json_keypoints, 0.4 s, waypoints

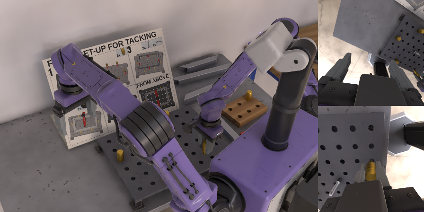R 327 -110 123, 0 -1 -100, -99 13 0, 24. L 519 276 376, 0 0 -100, 0 -100 0, 94. Base. Camera -244 767 1226, 50 -55 -66, -72 -69 3
{"right": {"points": [327.1, -108.6, 243.0, 348.9, -113.0, 123.0, 304.9, -107.3, 123.0]}, "left": {"points": [518.4, 275.6, 495.6, 518.5, 218.7, 375.6, 518.6, 332.7, 375.6]}, "base": [0.0, 0.0, 0.000]}

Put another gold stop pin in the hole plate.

{"right": {"points": [327.4, -95.4, 211.9, 337.0, -97.1, 91.9, 316.8, -94.4, 92.0]}, "left": {"points": [518.6, 275.7, 496.3, 518.7, 218.7, 376.3, 518.8, 332.7, 376.3]}, "base": [0.0, 0.1, 0.000]}
